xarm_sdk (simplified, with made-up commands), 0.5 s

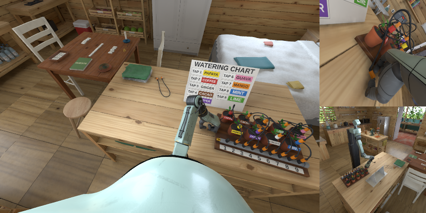R 558 -189 823, -22 -7 -97, 11 -99 4, 12, tips 22 35 129, 23 79 130, 8 53 89, -14 49 80. Base. Camera 103 19 1575, 59 15 -79, 25 -97 0
arm.set_servo_cartesian([557.6, -189.1, 822.7, 177.4, 12.8, 5.9])
arm.set_gripper_position(89)
arm.move_thumb(22.5, 34.5, 128.7)
arm.move_index(23.2, 78.5, 130.3)
arm.move_middle(8.2, 52.9, 89.2)
arm.move_ring(-13.5, 48.6, 79.7)
base.move(0.0, 0.0, 0.0)

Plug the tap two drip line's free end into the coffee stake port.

arm.set_servo_cartesian([558.3, -184.5, 821.7, 177.7, 12.8, 5.9])
arm.set_gripper_position(88)
arm.move_thumb(22.4, 34.0, 128.7)
arm.move_index(23.3, 78.6, 130.4)
arm.move_middle(8.2, 52.8, 88.8)
arm.move_ring(-13.5, 48.6, 79.8)
